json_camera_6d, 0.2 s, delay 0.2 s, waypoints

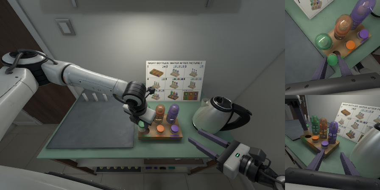R 261 201 465, -47 -18 87, 85 -36 38, 63. L -1 153 495, 8 61 79, 86 36 -36, 40. Base. Head 12 44. Camera 556, 0 -72 -69
{"right": {"position": [0.261, 0.201, 0.465], "rotation": [-0.245, -0.914, -0.322, 0.849, -0.363, 0.384], "gripper": 0.063}, "left": {"position": [-0.001, 0.153, 0.495], "rotation": [0.502, -0.711, 0.493, 0.861, 0.356, -0.364], "gripper": 0.040}, "base": [0.000, 0.000, 0.000], "head": [0.208, 0.768]}

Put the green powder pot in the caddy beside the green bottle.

{"right": {"position": [0.261, 0.200, 0.464], "rotation": [-0.242, -0.915, -0.323, 0.852, -0.359, 0.380], "gripper": 0.063}, "left": {"position": [0.019, 0.157, 0.493], "rotation": [0.502, -0.713, 0.490, 0.860, 0.353, -0.369], "gripper": 0.037}, "base": [0.000, 0.000, -0.001], "head": [0.206, 0.767]}
